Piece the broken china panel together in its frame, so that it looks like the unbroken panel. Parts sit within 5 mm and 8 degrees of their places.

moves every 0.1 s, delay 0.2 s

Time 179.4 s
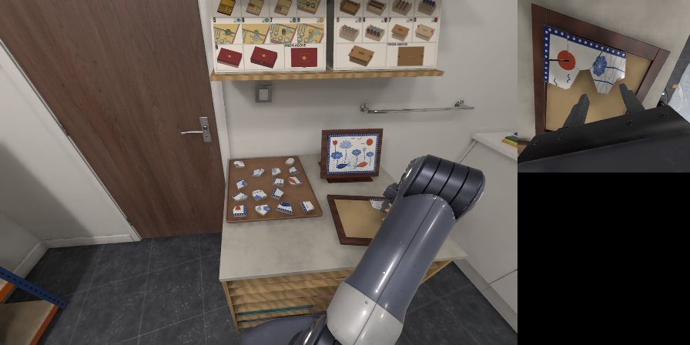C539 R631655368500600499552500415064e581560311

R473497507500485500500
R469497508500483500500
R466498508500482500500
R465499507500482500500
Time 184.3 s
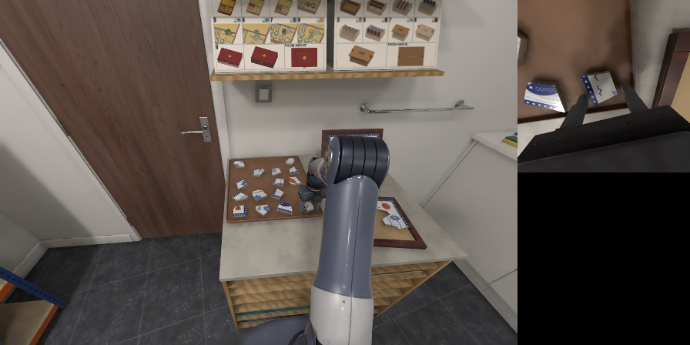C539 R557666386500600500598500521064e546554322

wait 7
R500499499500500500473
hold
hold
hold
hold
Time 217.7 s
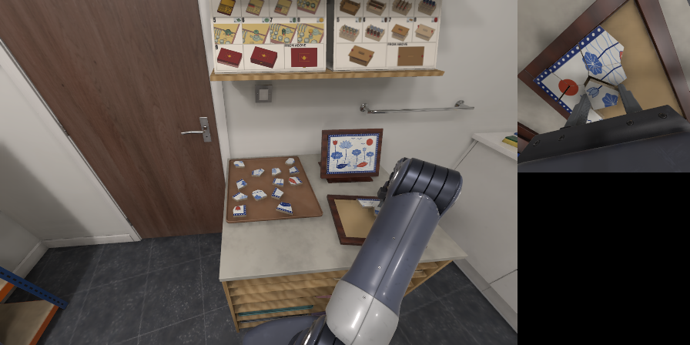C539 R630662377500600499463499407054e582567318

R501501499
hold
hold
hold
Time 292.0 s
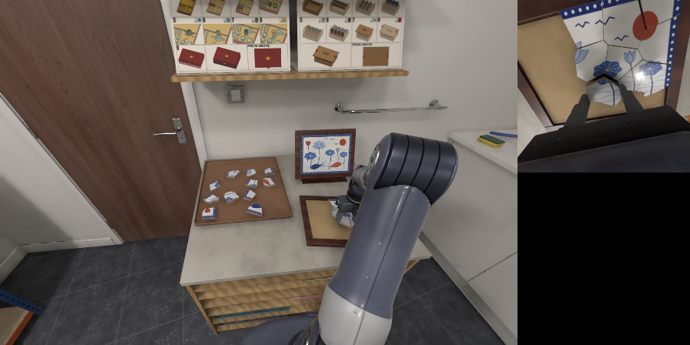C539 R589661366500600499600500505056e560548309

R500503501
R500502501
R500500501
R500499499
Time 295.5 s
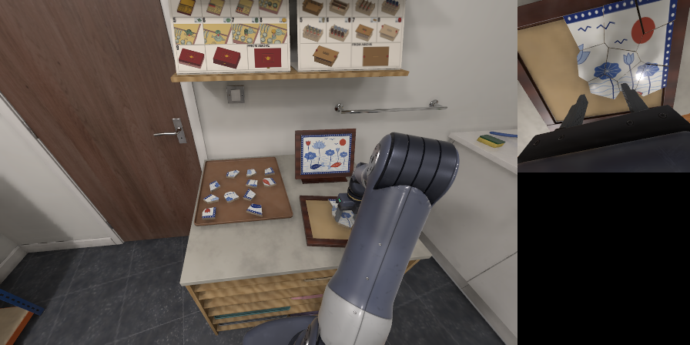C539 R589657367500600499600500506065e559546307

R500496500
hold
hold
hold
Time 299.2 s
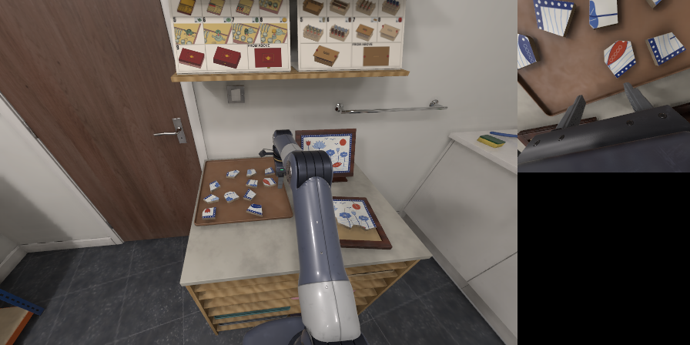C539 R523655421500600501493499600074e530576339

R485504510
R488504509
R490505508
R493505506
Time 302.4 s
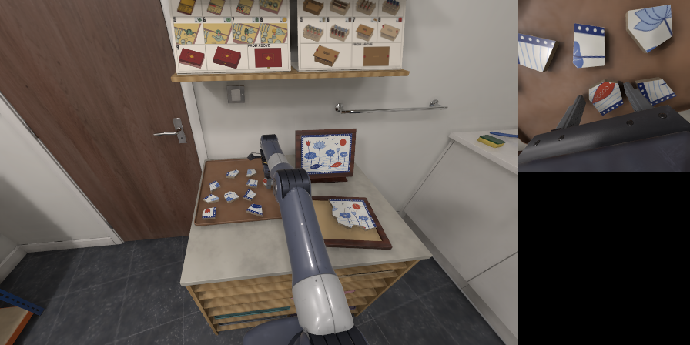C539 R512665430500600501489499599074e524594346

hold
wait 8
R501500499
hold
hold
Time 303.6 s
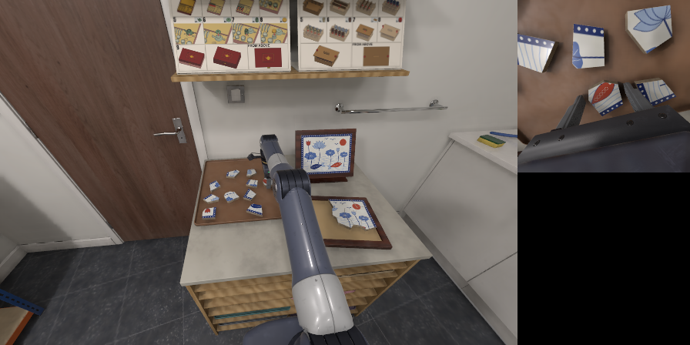C539 R512666430500600501489499599074e524594347

R501499499
R501499499500500500473
hold
hold
hold
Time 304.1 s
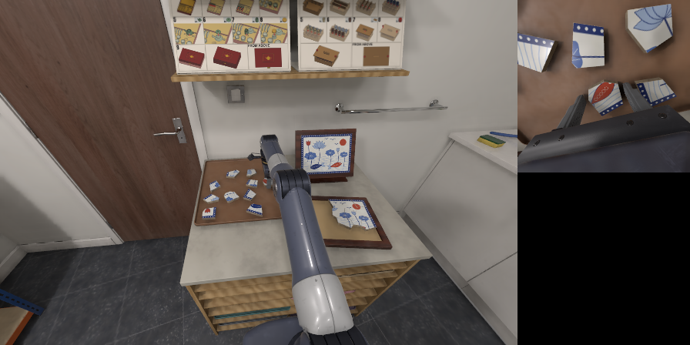C539 R513666430500600501489499599063e524594347

hold
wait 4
R500498499
R500496499
R500492499
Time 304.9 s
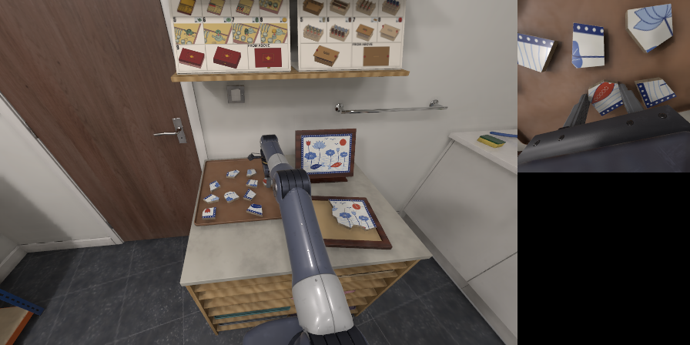C539 R512666430500600500489500599057e524594347

R501489500
R501489500
R501490499
R501493499
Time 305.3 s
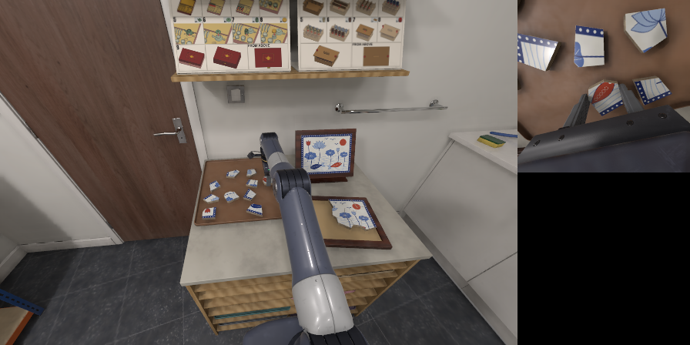C539 R512662430500600501489499599057e524593346

R501497499
hold
hold
R501498499500501500500
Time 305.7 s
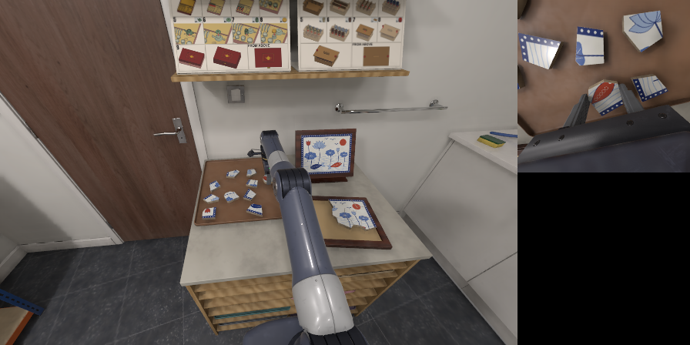C539 R513661430500600501489500599057e525593346

R501496498500502500500
R503493497500504500500
R505491495500506500500
R509491492500508501500
R512491490500510501500
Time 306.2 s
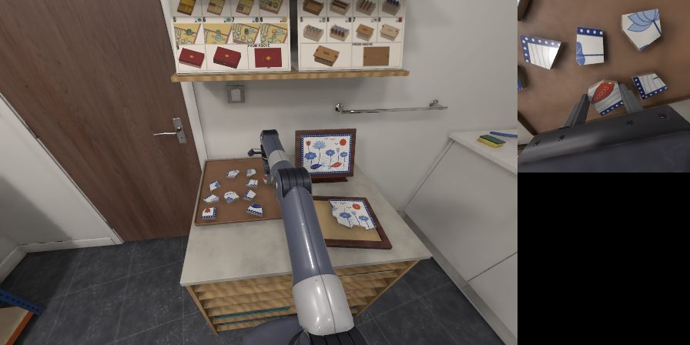C539 R513659429500600500493500600057e525590345

R515490487500512500500
R517491483500514499500
R521492481500516500500
R524493479500518500500
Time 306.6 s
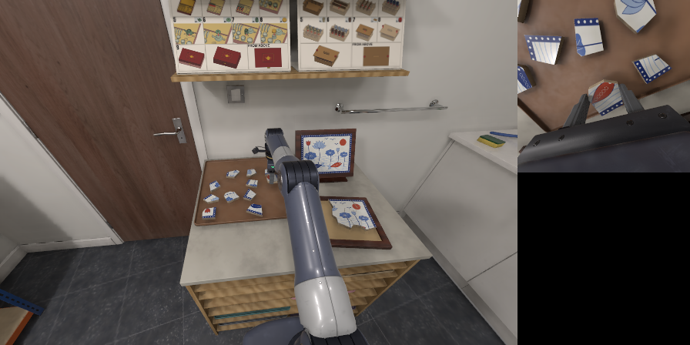C539 R519656425500600501510500600057e528579341

R524493479500518500500
R524493479500519500500
R524495479500519500500
R524496479500518500500
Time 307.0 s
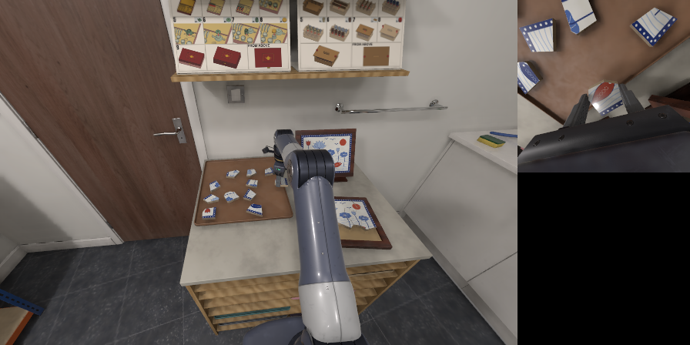C539 R529653416500600501536499593057e534568334

R524496479500518500500
R525496478500519500500
R525496478499519500500
R525496479499519500500
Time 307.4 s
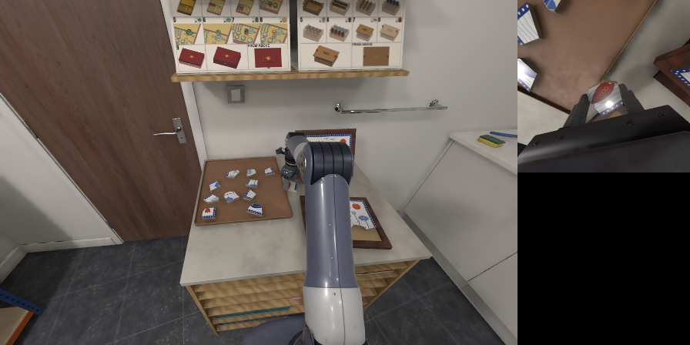C539 R539652407500600501561499579057e539559327

R525497480500518500500
R524498480500518500500
R524499479500519500500
R525500478500518500500
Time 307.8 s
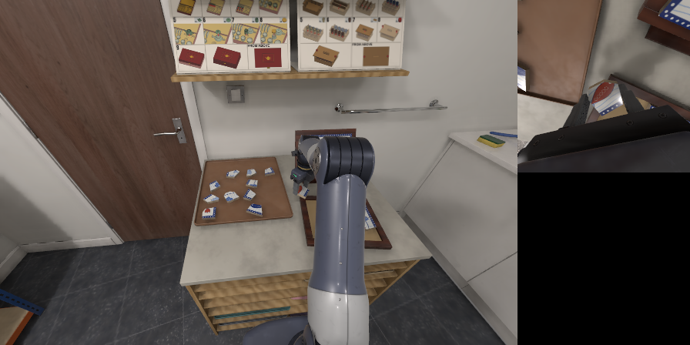C539 R550651398500600501581500558057e544554322

R525499478500518500500
R526499478500519500500
R525499479500519500500
R524500480499519500500
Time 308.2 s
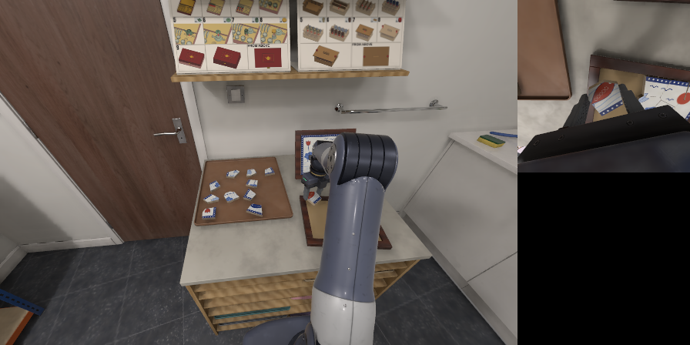C539 R561651389500600501595500533057e548550316

R524501480499518500500
R526501479500518500500
R525501479500518500500
R524501478500519499500
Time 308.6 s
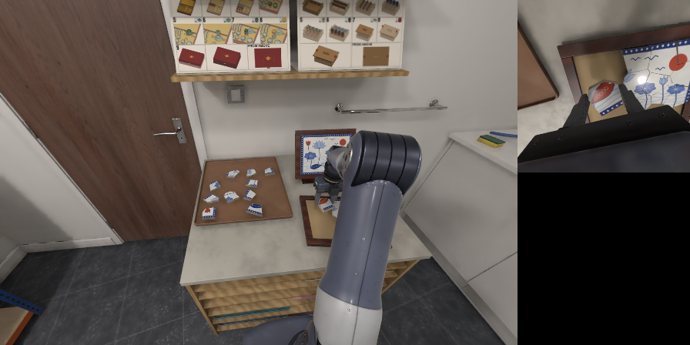C539 R572651380500600500600500504057e553547311

R523500479500518499500
R522500479500517500500
R520502480500514500500
R519503482500511500500
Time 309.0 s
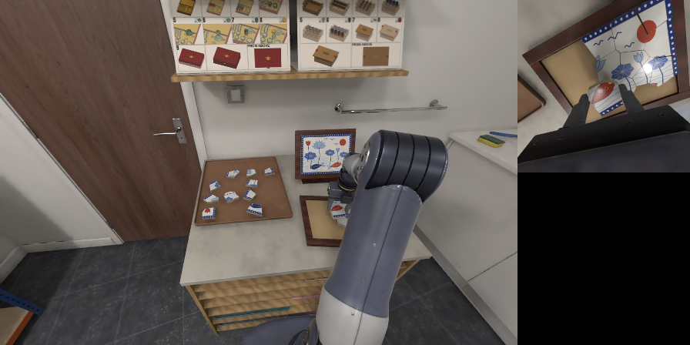C539 R583652371500600501597500477057e556545306

R517504485
R516505487500502500500
R514505488
R512504488
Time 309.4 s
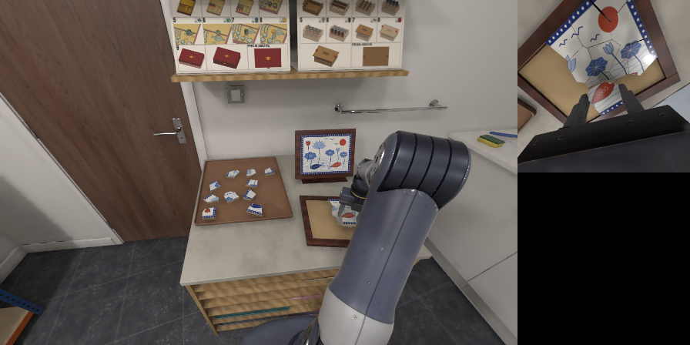C539 R591654364500600501593500464057e560544304

R510504490
R508504491
R506504493
R506503494
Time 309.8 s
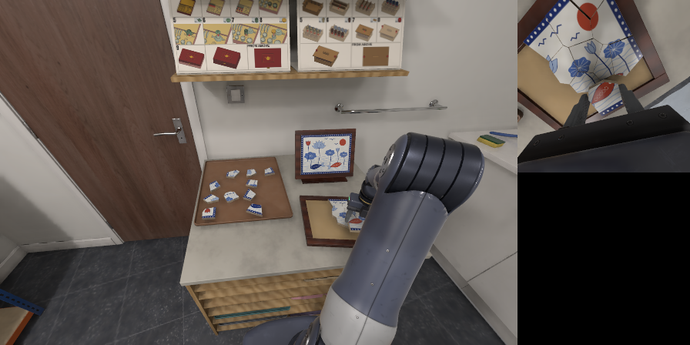C539 R596656360500600501593500463057e562545303

R506503495
R504503496
R503503497
R502502498
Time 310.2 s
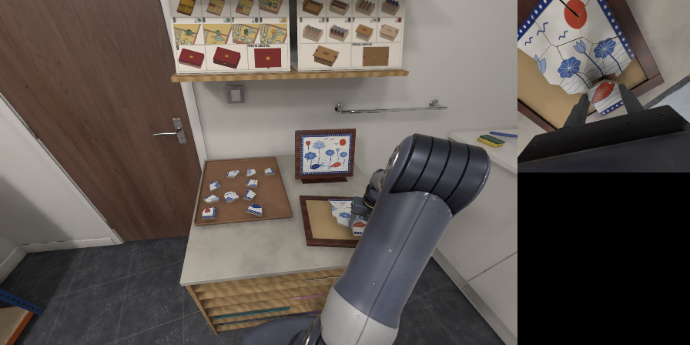C539 R599658357500600501593500463057e564545303

R501501499
R500501499
R500501499
hold
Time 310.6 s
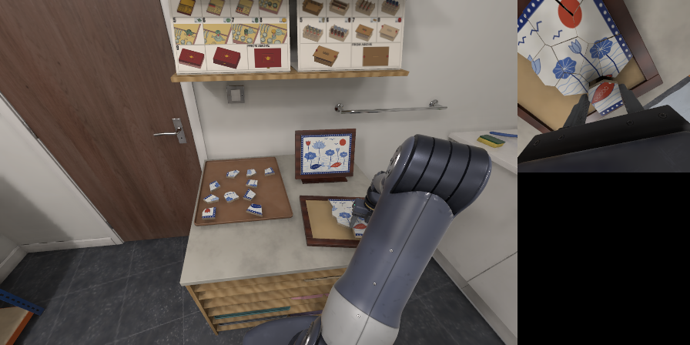C539 R599659357500600501593500463057e564545303

R500500500
hold
hold
R500499499
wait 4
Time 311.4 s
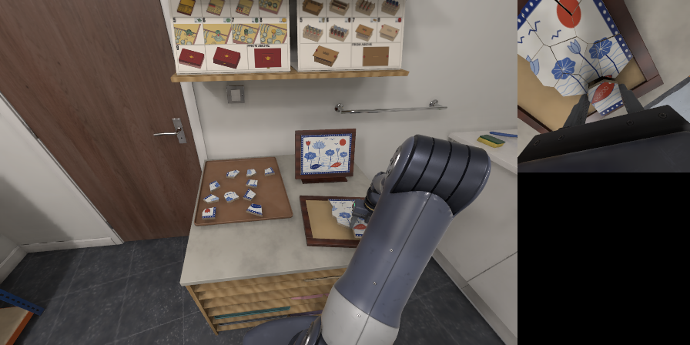C539 R599660357500600501593500463057e564546303

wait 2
R500501500
R500502500
R500503500
R500503500
R500503500
R500502501
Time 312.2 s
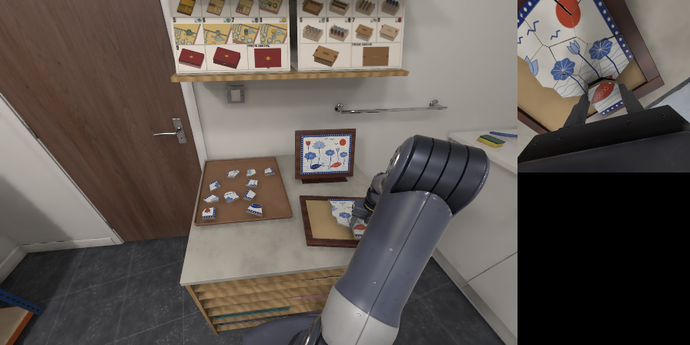C539 R600661357500600501593500463057e565546304

R500501501
R500500501
hold
hold
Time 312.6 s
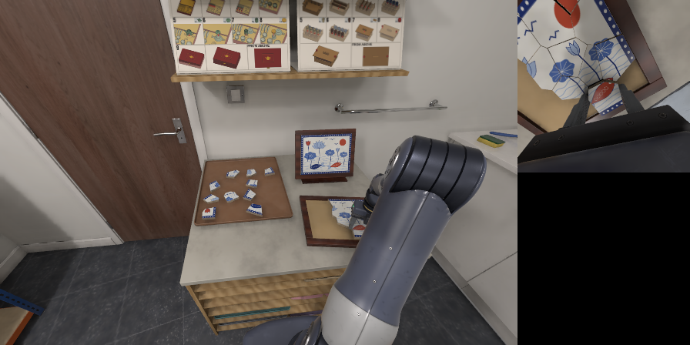C539 R600662357500600500593500463057e565547305

R500499500
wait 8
R500499499500500500515
R500499499500500500509
hold
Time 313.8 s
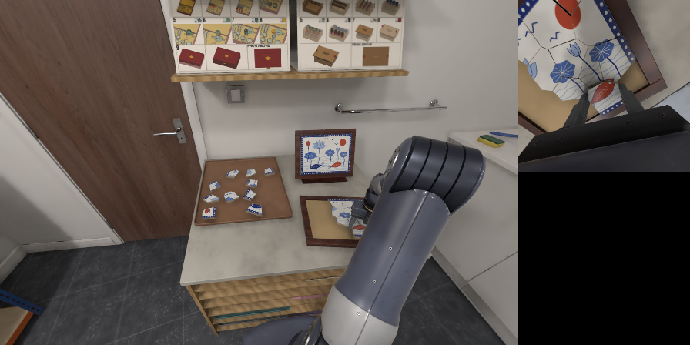C539 R600662358500600501593500463057e565547305

R499500500
R499499500
R500497499
R500493499
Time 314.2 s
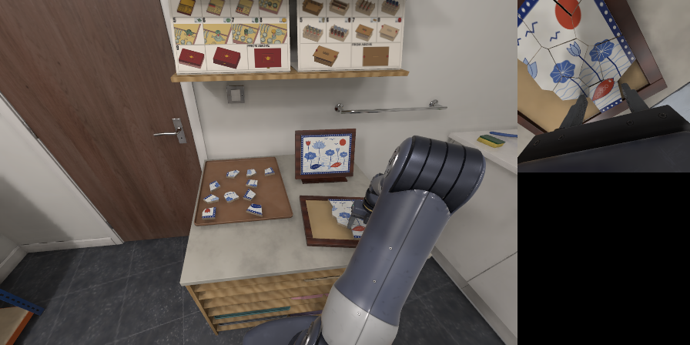C539 R599662358500600500593500463066e565547305

R500489499
R499487499
R500487499
R500489500
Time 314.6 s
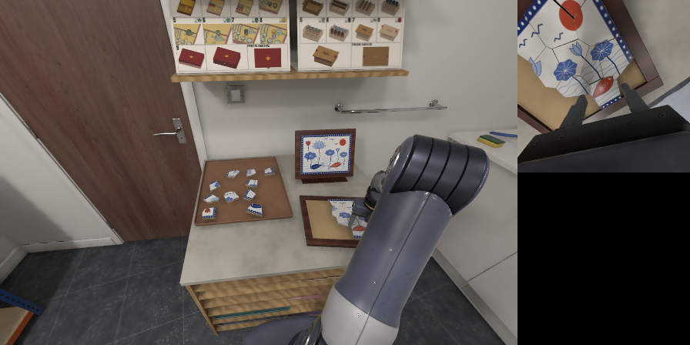C539 R599658357500600501593500463066e564545303

R500493500
R500497500
hold
hold
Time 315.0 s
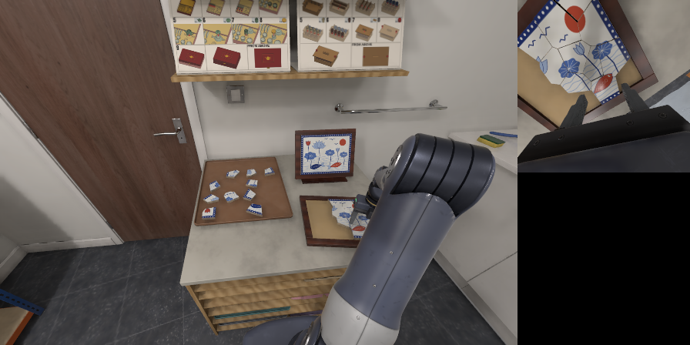C539 R600655358500600501593500463066e563544301

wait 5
R499499499500500500504
R498497499
R495496500500499500497
R490496501500498500500
R483495503500497500500
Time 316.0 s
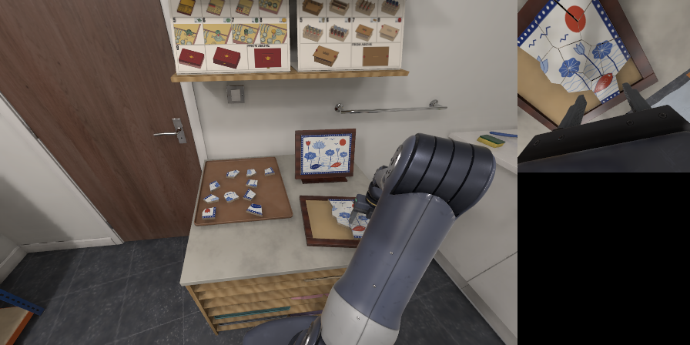C539 R599654358500600500593500464070e562544301

R476494505500496500500
R467495507500495500500
R459496508500494500500
R454497510500494500500
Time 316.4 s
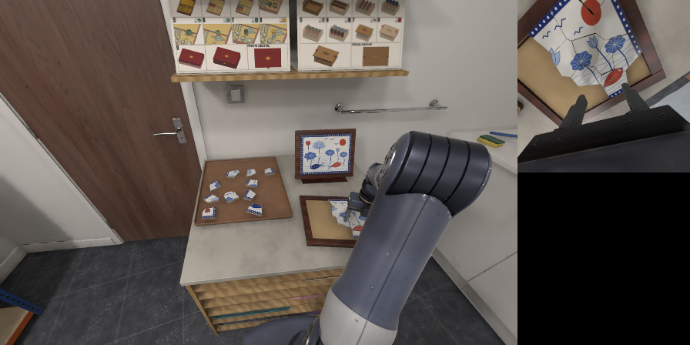C539 R590652359500600500595500468067e557542300

R452497511500493500500
R451497509500492501500
R451497507500493501500
R452499508500493500500
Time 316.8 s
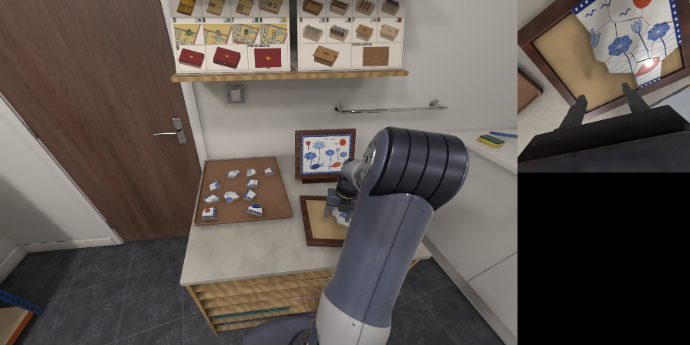C539 R570651364501600500598499478067e548540300

R451501509500492500500
R452501509500492501500
R453499508501493501500
R452500508501493501500
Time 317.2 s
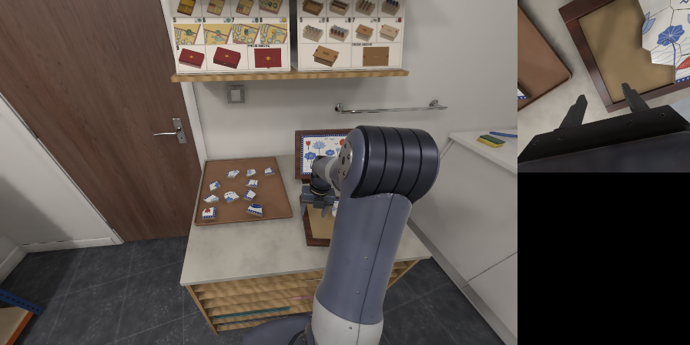C539 R549651368501600500599499490067e540540302

R454501508500493501500
R458501507500494501500
R464500506500495500500
R471500505500496500500
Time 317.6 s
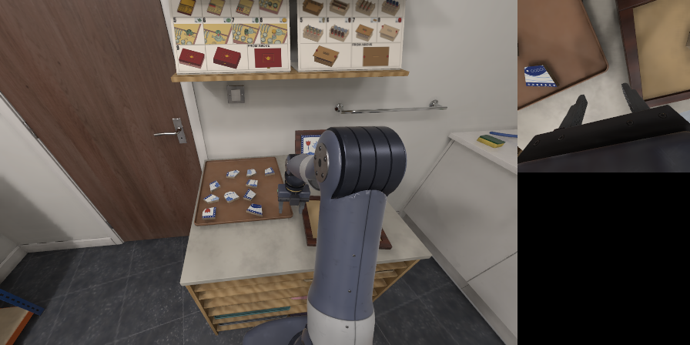C539 R528651371500600500600500500067e533541304

R478500504500496501500
R485499502
R490499501500499500500
R494499501500499500500
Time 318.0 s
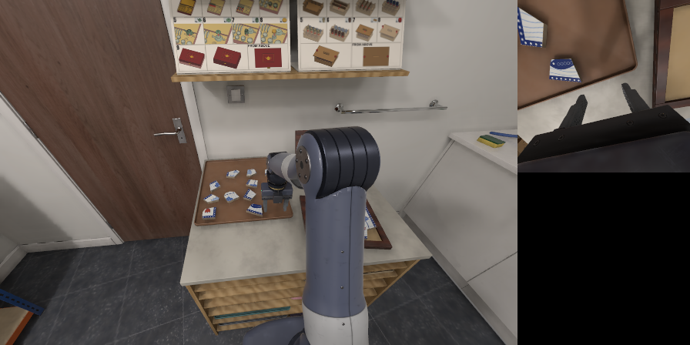C539 R516651373500600500600500507067e528543306

hold
R500499500
hold
hold
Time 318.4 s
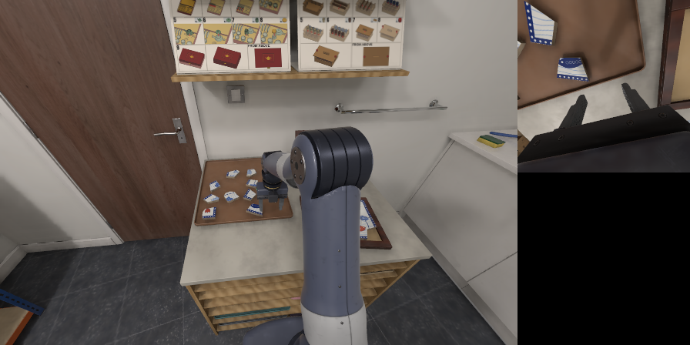C539 R513651374500600500600500508067e527543307

hold
hold
hold
R501500499
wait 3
B499505500
B498514500
B497525501
B496534501
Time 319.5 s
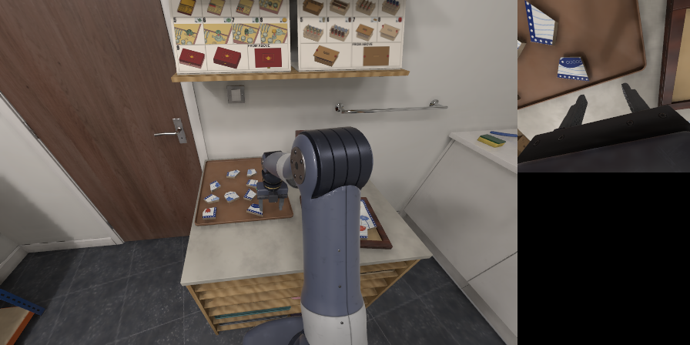C539 R513651374500600500600500508067e527543306

B494542501
R500499499 B493549501
B492556502
B492561502
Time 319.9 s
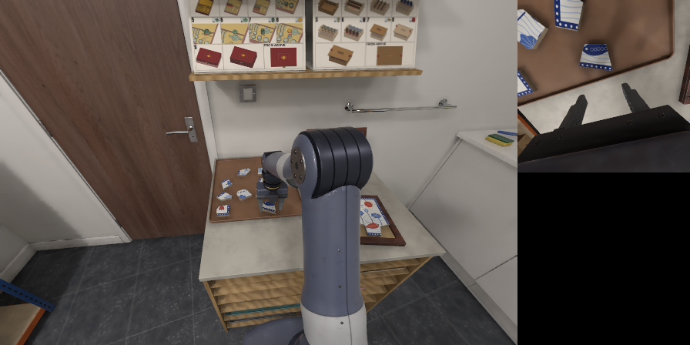C539 R513651374500600500600500508067e527543307

B491565502
B491565502
B491566502
B491564502
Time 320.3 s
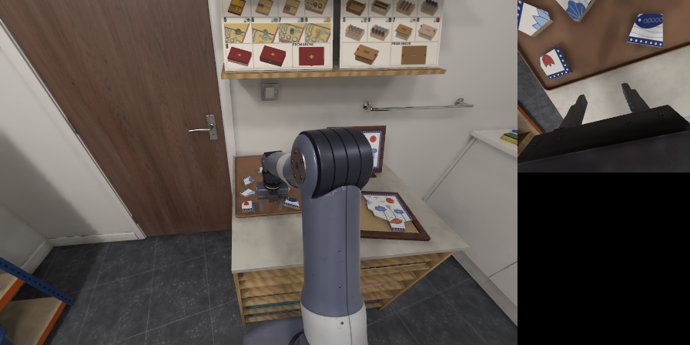C539 R514651374500600500600500508067e527543307

B491562502
B492558501
B493552501
B494544502
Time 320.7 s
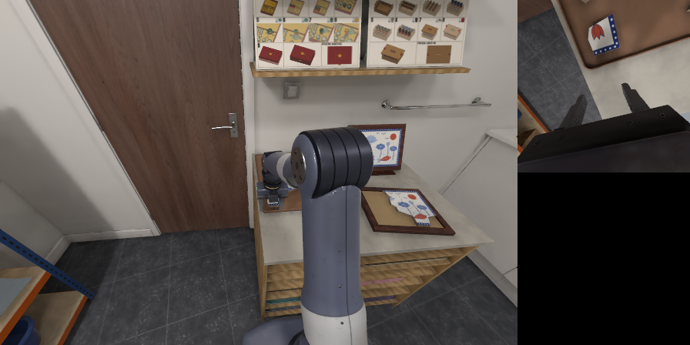C539 R514651374500600500600500508067e528543307

B495537501
B496528501
B497518501
B499509500
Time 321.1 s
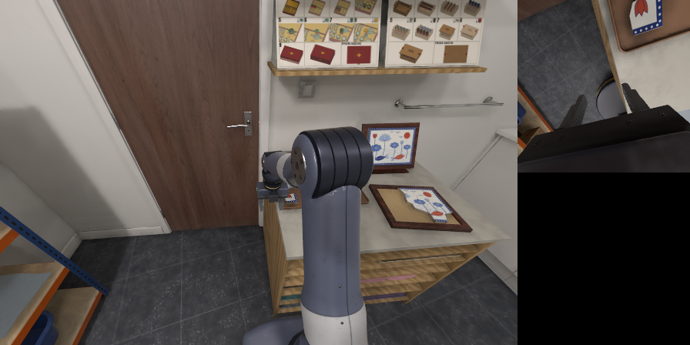C539 R514651374501600500600499508067e528543307

B500503497
B500504492
B500509485
B500514479
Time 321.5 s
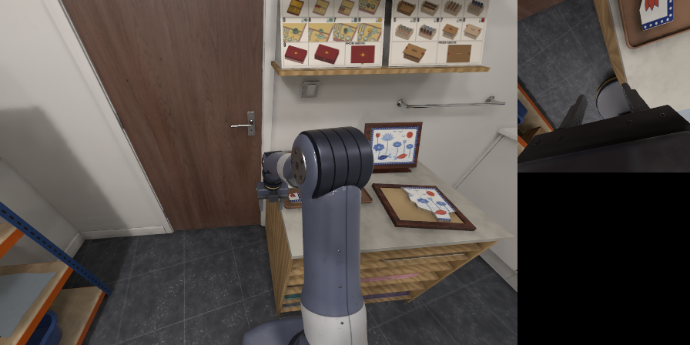C539 R514651374500600500600500508067e527543306

B500518473
B501522466
B501526459
B501530453
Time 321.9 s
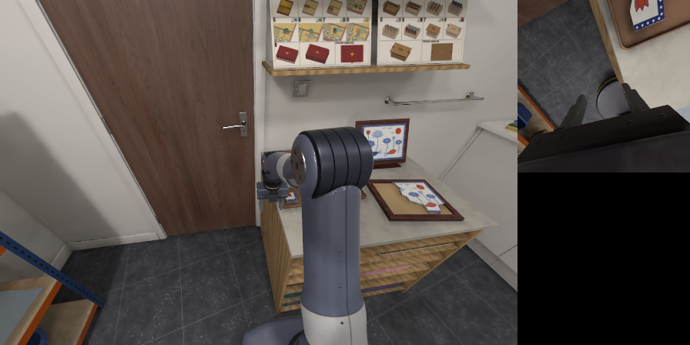C539 R514651374500600500600500508067e527543307

B502533449
B502537444
B502540438
B502542434
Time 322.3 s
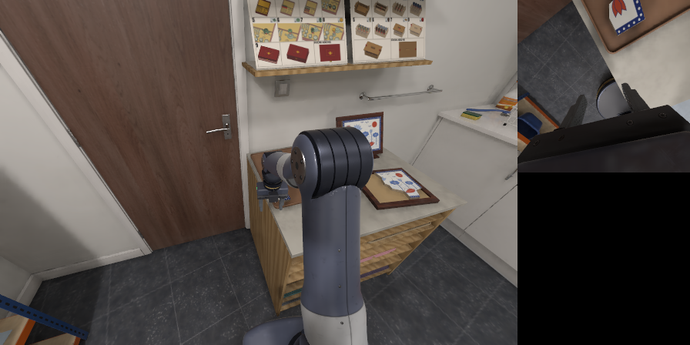C539 R514651374500600500600500508067e527543306

B503544431
B503547428
B503549425
B504551421
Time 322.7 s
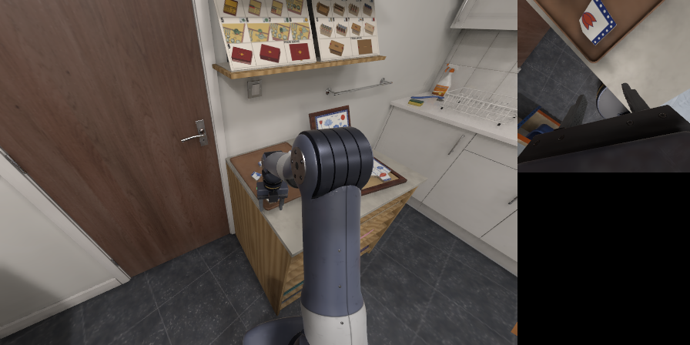C539 R514651374500600500600500508067e527543307

B504552419
B504553417
B504553418
B505554416
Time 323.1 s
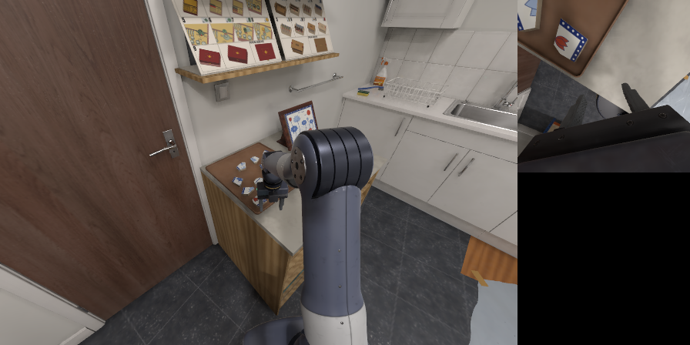C539 R514651374500600500600500508067e528543307

B504553417
B504552418
B504552420
B504551421
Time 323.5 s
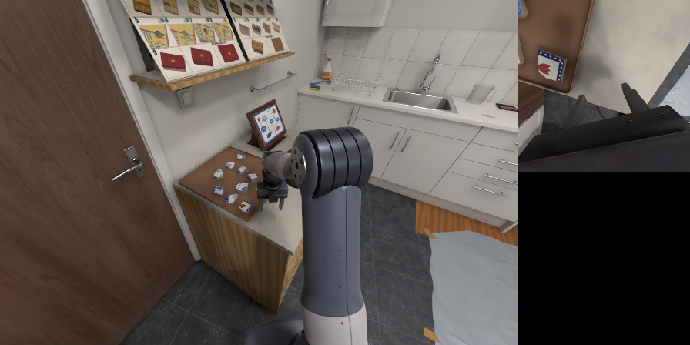C539 R514651374500600500600500508067e527543307

B503550423
B503547426
B503545430
B503543432
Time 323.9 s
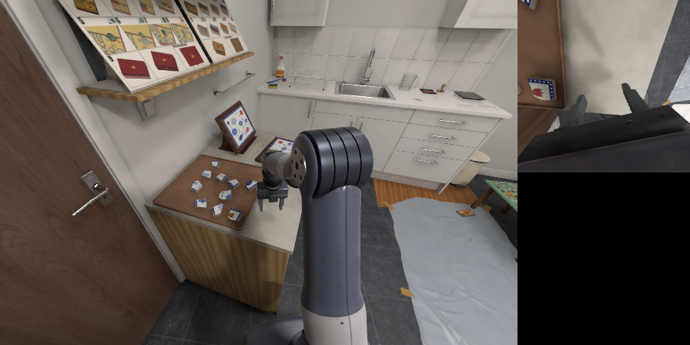C539 R514651374500600500600500508067e528543307

B502540438
B502537443
B502535446
B501530453
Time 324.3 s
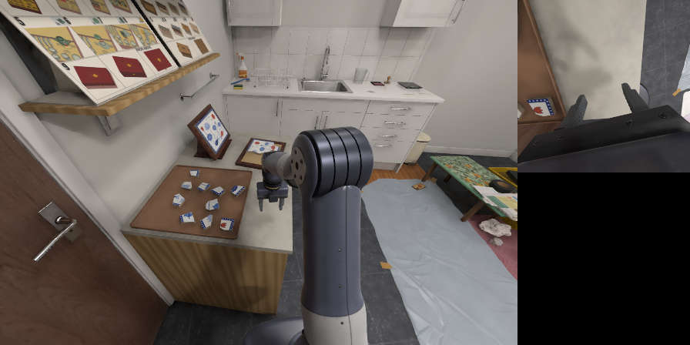C539 R514651374500600500600500508067e527543307

B501527458
B501523465
B501519470
B500515477
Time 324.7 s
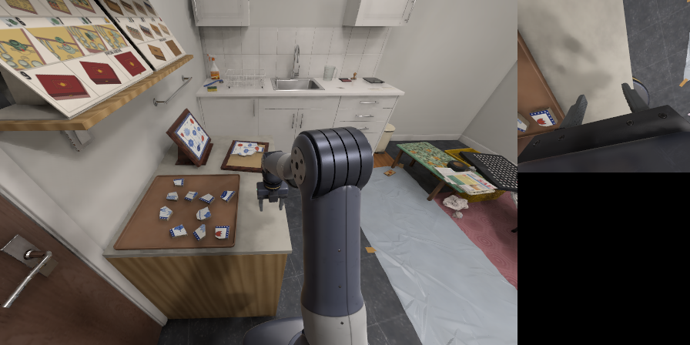C539 R514651374500600500600500508067e528543307

B500511483
B500507490
B500504496
B501511499
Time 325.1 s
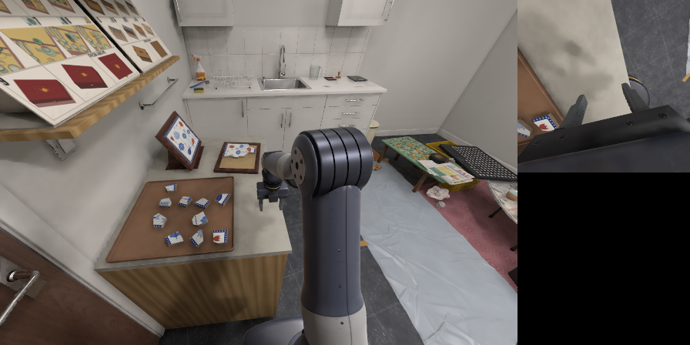C539 R514651374500600500600500508067e528543306

B503525500
B504535500
B503534500
B502522500
